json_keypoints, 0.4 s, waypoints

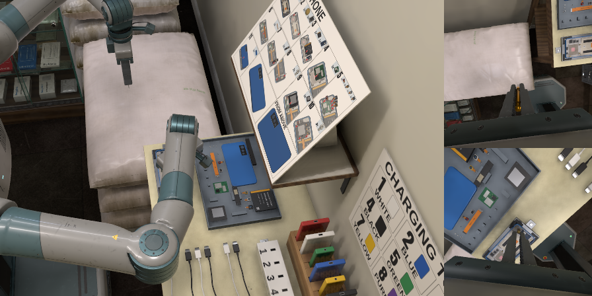R 572 -51 42, -6 9 -99, -85 -53 0, 10. L 470 292 141, 0 0 -100, 0 -100 0, 10. Base. Camera 474 -846 1219, 17 59 -79, 98 -21 5
{"right": {"points": [578.4, -62.1, 161.3, 584.0, -43.4, 42.0, 559.0, -59.0, 42.0]}, "left": {"points": [470.2, 292.2, 260.6, 470.3, 276.9, 140.7, 470.3, 307.2, 140.6]}, "base": [0.0, 0.0, 0.000]}

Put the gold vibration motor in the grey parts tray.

{"right": {"points": [658.7, -106.4, 164.9, 670.8, -90.9, 45.7, 642.4, -97.3, 45.5]}, "left": {"points": [470.3, 292.2, 260.7, 470.3, 282.0, 140.7, 470.3, 302.0, 140.7]}, "base": [0.1, 0.0, 0.000]}
